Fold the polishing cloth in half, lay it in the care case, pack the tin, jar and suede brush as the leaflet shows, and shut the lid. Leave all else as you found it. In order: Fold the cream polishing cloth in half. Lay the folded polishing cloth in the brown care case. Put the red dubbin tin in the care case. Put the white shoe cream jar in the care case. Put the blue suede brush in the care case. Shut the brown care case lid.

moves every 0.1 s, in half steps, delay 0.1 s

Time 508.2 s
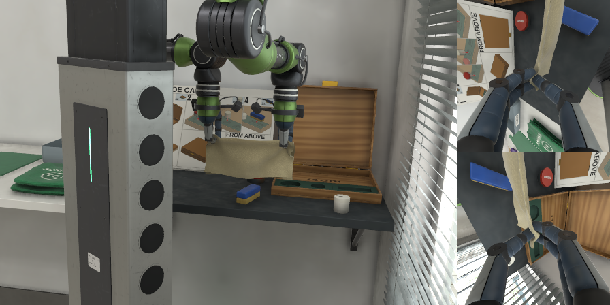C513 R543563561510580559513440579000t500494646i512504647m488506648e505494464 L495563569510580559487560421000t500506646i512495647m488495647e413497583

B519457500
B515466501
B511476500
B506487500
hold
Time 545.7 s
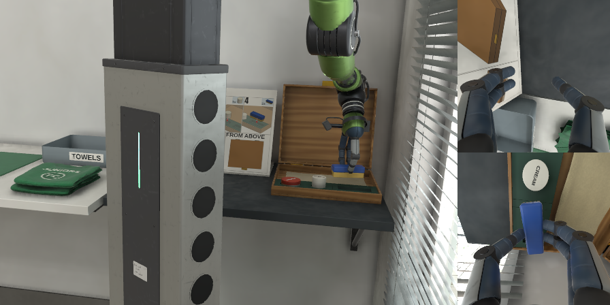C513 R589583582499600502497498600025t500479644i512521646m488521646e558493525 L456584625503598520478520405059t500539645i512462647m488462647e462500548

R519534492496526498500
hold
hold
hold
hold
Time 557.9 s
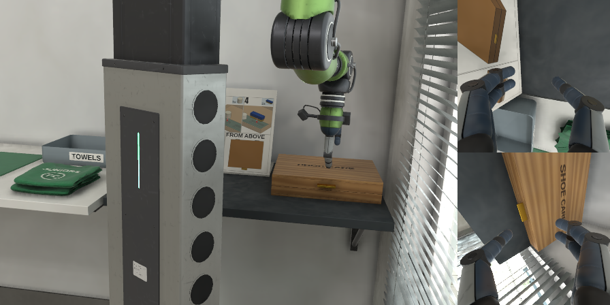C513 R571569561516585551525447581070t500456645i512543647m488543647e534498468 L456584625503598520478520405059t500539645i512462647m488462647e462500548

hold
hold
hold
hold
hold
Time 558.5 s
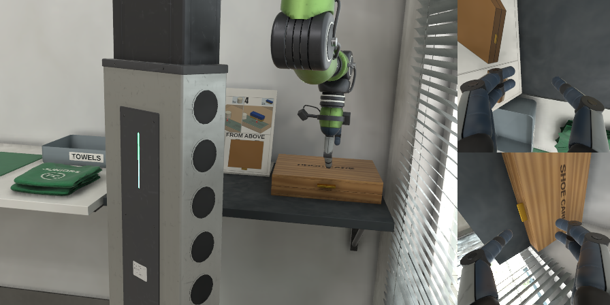C513 R571569561516585551525447581070t500456645i512543647m488543647e534498469 L456584625503598520478520405059t500539645i512462647m488462647e462500548

done
